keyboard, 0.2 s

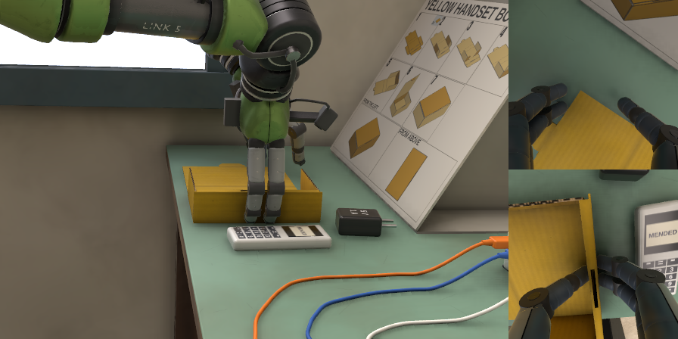R 18 276 882, 0 100 0, 14 0 -99, 2, tips 0 -9 144, 12 10 146, -12 11 145. L 52 261 1129, 36 91 20, 60 -6 -80, 58, tips 0 38 146, 12 -38 147, -12 -38 147. Base. Camera 293, 1 25 97, 100 -4 0

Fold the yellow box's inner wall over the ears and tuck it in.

R> x2 L> z2
